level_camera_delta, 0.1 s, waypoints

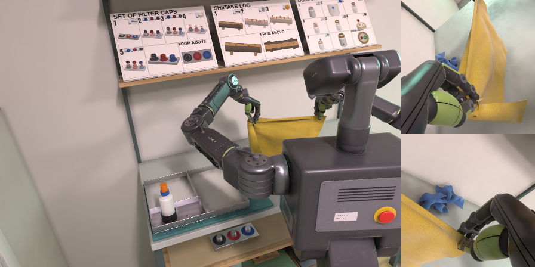R 500 446 1087, 2 97 26, 3 -26 97, 0, tips 14 37 125, 25 51 126, 7 50 125, -10 43 56, -22 41 51. L 199 449 1098, 1 100 0, -92 0 -39, 0, tips 17 -48 121, 25 -55 125, 3 -53 123, -10 -43 56, -22 -42 51. Base. Camera 699, -4 41 91, 100 9 0

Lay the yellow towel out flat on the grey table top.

R507502501500500501501t505538481i494482491m498484491r500500500l501499500 L505499501500499500500t503476486i495516492m502512493r499500500l501501501 B519424573
